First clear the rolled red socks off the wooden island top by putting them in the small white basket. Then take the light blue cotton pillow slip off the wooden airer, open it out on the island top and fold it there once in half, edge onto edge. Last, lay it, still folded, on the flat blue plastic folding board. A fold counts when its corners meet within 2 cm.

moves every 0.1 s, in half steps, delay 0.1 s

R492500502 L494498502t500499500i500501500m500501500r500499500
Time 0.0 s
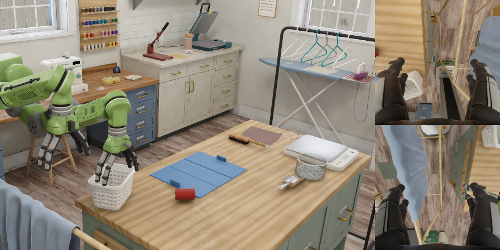C521 R409651563500600500565500576126t518426647i518574647m482574647r482426647e337608588 L446678590500600500435500424126t518574647i518426647m482426647r482574647e390640638

L498502509499498498500t500494500i500506500m500506500r500494500
L506508519499496498500t500488500i500512500m500512500r500488500
L518516541499492496500t500488500i500512500m500512500r500488500
L528526560498486492500t500491500i500511500m500511500r500489500
L538536579497482490500t500494500i500511500m500511500r500489500
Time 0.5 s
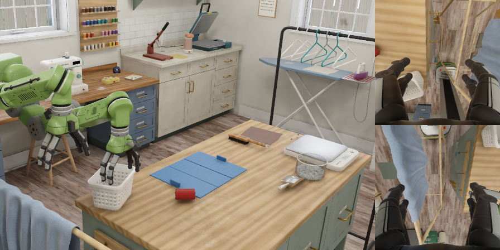C521 R409651562500600501565500576126t518426647i518574647m482574647r482426647e338608587 L450681597503600499440501420105t518561647i518440647m482440647r482560647e390646642

L545540589497480488500t500495500i500510500m500510500r500490500
L549542594497478488500t500495500i500504500m500504500r500496500e512558549
L549544594499478488500t500494500i500503500m500503500r500497500e508550550
L548542592499478488500t500499500i500508500m500508500r500492500e510546547
L547542590499478488500t500487501i500527498m500527498r500473498e511550545
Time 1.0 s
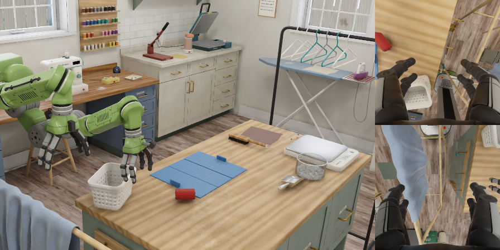C521 R409651563499600500565500576126t518426647i518574647m482574647r482426647e338608587 L464693621514599497457503410088t518553647i518449647m482449647r482551647e392661655

L547542590497478488500t500499500i500500499m500500499r500500499
L547542588496476487500t500499500i500493500m500493500r500507500
L547544588494474485500t500504499
L545548589493474483500
L546548591490472480500
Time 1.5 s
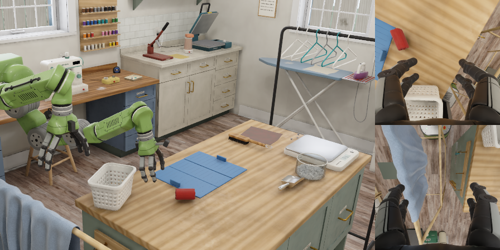C521 R409651563500600501565500576126t518426647i518574647m482574647r482426647e338609587 L478705644526597497478502403084t518550647i518450647m482450647r482550647e394676667

L545550589490472480500
L547552588488470481500
L547550588487470479500
L543548583490472480500
L539542576491474482500
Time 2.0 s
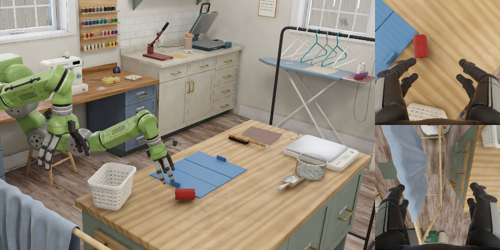C521 R409651563500600500565500576126t518426647i518574647m482574647r482426647e338609587 L492718667542590496503494400085t518551647i518450647m482450647r482550647e394690679

L530534560492480486500
L521522542495486489500
L508510521498492492500
L500502506
hold
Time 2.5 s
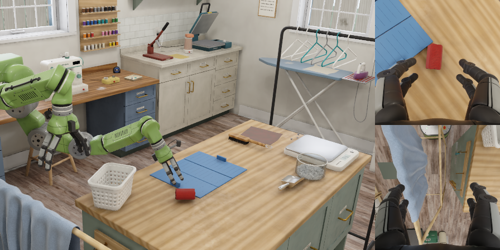C521 R409651563500600500565500576126t518426647i518574647m482574647r482426647e338609587 L497724676550587497514488402085t518551647i518450647m482450647r482550647e393695683

L498496499
Lt500497500
L502504501502502499500t500493500i500504500m500504500r500496500
L507514504504504499500t500494500
L517532508506508498500i500504500m500504500r500496500
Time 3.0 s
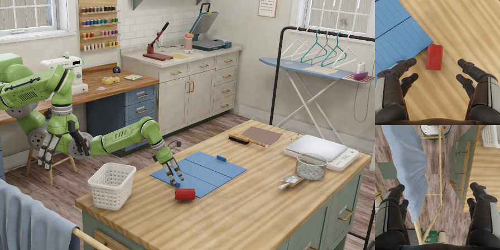C521 R409651563500600500565500576126t518426647i518574647m482574647r482426647e338609587 L498725676550587497513490401077t518545647i518452647m482452647r482548647e394695683

L526552509506512500500i500504500m500504500r500496500
L532564509508512500500
L536568508506510498500t500503500i500501500m500501500r500499500
L533562505504508499500t500495500i500512499m500512499r500488499
L526550503t500499500i500502500m500502500r500498500
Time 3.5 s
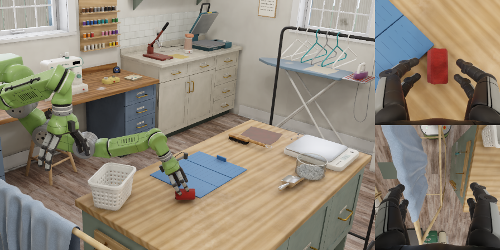C521 R409651563500600500565500576126t518426647i518574647m482574647r482426647e338609587 L507741678549587497504495400072t518545647i518457647m482457647r482543647e399694684

L519536501t500492499i500510499m500510499r500490499
L510522499t500502500i500495500m500495500r500505500
L504510499t500502500
hold
hold
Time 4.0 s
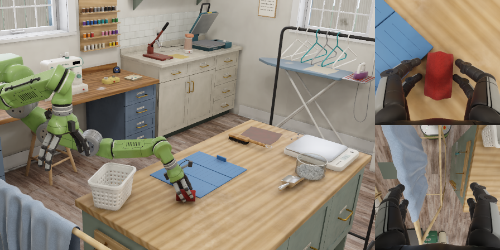C521 R409651563500600500565500576126t518426647i518574647m482574647r482426647e338609587 L511747678549587497503495400070t518543647i518457646m482457646r482543646e402691684

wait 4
L494494500
L492494500
hold
hold
hold
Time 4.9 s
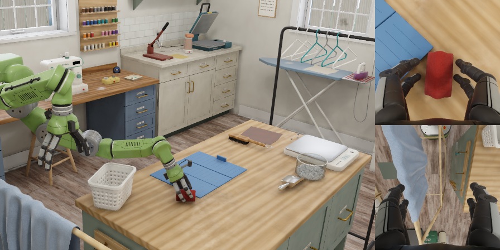C521 R409651563500600500565500576126t518426647i518574647m482574647r482426647e338609587 L510747678550587497503495400071t518544647i518456646m482456646r482544646e401692684

Lt500495500i500505500m500505500r500495500
Lt500489500i500511500m500511500r500489500
Lt500488500i500512500m500512500r500488500
Lt500493500i500507500m500507500r500493500
Lt500496499i500506499m500506499r500494499
Lt500496499i500506499m500506499r500494499
hold
Lt500497500m500505500
